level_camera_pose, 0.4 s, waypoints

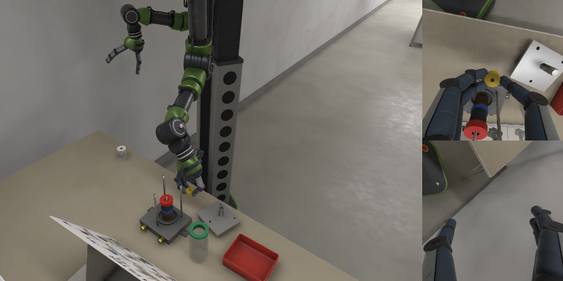R -391 610 1399, -48 85 -20, -79 -52 -33, 126, tips 0 -75 146, 12 74 147, -12 74 147. L -47 795 778, 0 100 0, 84 0 -54, 18, tips 0 20 145, 12 -17 146, -12 -15 146. Base. Camera 882, 2 59 80, 100 -4 0
R402652600452585480421448467126t500500500i500500500m500500500 L488699445500600500584500446018t500500500i500500500m500500500 B500500500

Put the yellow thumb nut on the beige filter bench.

L488715445500600500584500446004t500485495i500512496m500510496
